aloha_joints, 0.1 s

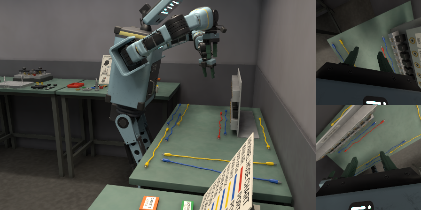R joints 130 29 -94 97 -69 98 -89, 440 -126 416, 9 -4 -100, -40 -92 0, 66. L joints 125 40 -115 119 -90 84 -52, 414 215 247, 15 22 -96, 80 -60 -1, 56. Torso joints 504. Base. Camera 494 -1781 577, -21 94 -26, 98 21 -1
[2.180, 0.701, -2.000, 2.080, -1.568, 1.468, -0.901, 0.51, 2.261, 0.513, -1.634, 1.688, -1.211, 1.703, -1.551, 0.60, 0.504, 0.000, 0.000, 0.000]

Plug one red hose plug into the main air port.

[2.050, 0.526, -2.028, 1.923, -1.624, 1.445, -0.649, 0.51, 2.212, 0.599, -1.726, 1.820, -1.334, 1.624, -1.260, 0.60, 0.504, 0.000, 0.000, 0.000]
